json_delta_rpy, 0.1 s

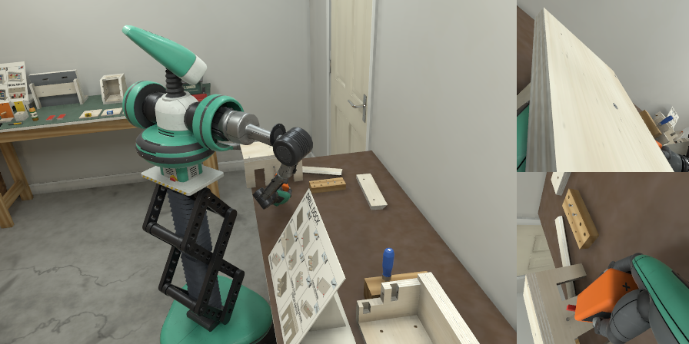R 259 -262 93, 74 68 3, 47 -48 -74, 35, tips 7 23 123, 24 71 125, 9 75 125, -10 43 56, -22 41 51. L 402 -114 104, -70 -71 -2, -71 70 -1, 13, tips 14 -30 124, 23 -57 125, 5 -58 125, -12 -58 121, -27 -57 109. Base. Camera -924 -1190 971, 66 58 -48, 63 -78 -8

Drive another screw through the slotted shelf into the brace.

{"right": {"grip": 0.21}, "left": {"grip": 0.00}}
